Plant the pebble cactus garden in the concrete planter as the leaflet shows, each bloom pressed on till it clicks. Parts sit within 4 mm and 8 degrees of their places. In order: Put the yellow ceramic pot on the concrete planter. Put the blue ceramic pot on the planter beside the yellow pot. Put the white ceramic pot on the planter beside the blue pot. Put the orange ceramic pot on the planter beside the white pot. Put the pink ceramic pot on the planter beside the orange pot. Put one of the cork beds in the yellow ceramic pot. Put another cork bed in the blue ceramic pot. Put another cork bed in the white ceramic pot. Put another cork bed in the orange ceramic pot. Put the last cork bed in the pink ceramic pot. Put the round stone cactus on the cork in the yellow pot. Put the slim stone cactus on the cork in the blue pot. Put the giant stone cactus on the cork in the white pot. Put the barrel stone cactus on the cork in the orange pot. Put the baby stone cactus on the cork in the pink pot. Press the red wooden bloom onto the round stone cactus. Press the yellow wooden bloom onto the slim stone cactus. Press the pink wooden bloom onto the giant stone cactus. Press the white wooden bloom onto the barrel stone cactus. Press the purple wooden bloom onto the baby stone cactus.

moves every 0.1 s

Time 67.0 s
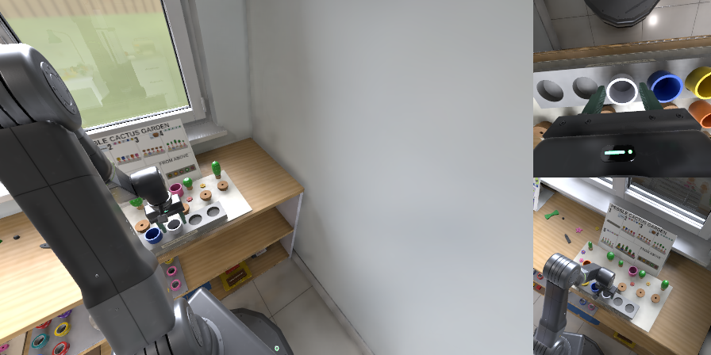C543 R410661356500600500415500447061e420524310

R500472499
R497466499
R488469499
R478477497
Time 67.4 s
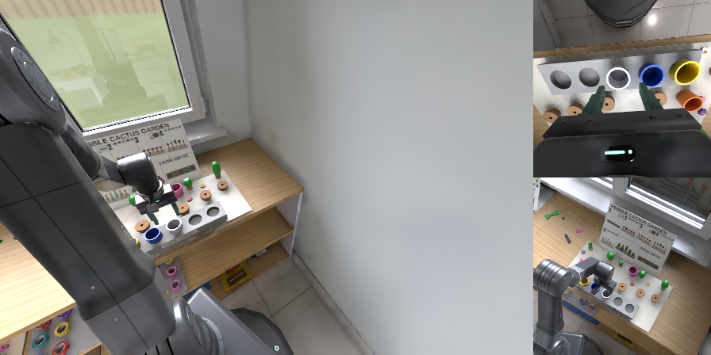C543 R407648356500600500415500447061e425519301

R466486496
R456494495500500500506
R451501494
R450505494
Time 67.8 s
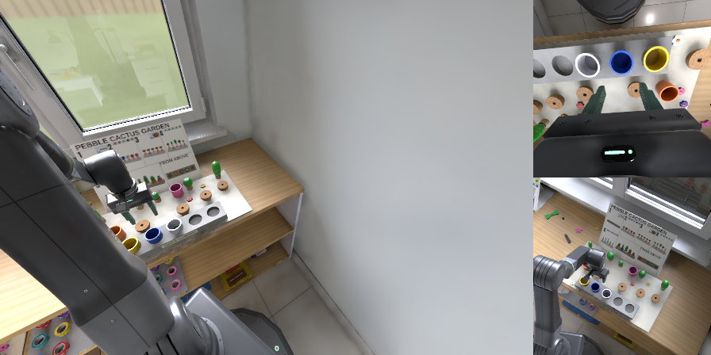C543 R387647354501600500415501447061e418520298

R451508494
R451510495
R452512495
R455514495
